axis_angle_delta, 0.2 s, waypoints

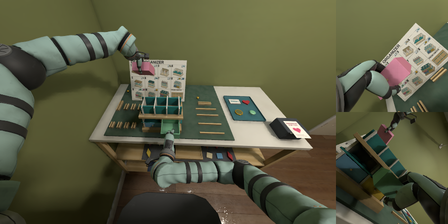R 423 4 900, 68 -12 -72, 71 -16 69, 9, tips 13 28 103, 18 50 104, 3 51 103. L 687 169 1123, 9 1 -100, -100 0 -9, 10, tips 13 -27 104, 18 -49 104, 4 -50 103. Base. Camera 119 4 1414, 68 3 -73, 4 -100 0

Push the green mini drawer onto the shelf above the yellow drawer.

right position: 0.0 0.1 0.1; rotation: 0.59 -0.52 0.61 0.8; gripper: 0.0; thumb: 0.1 0.9 -0.3; index: -0.1 -0.3 -0.1; middle: 0.0 -0.2 -0.1
left position: 0.0 0.0 0.0; gripper: 0.0; thumb: 0.1 -1.0 -0.3; index: -0.1 0.3 -0.1; middle: 0.0 0.2 -0.1
base: 0.0 0.0 0.0
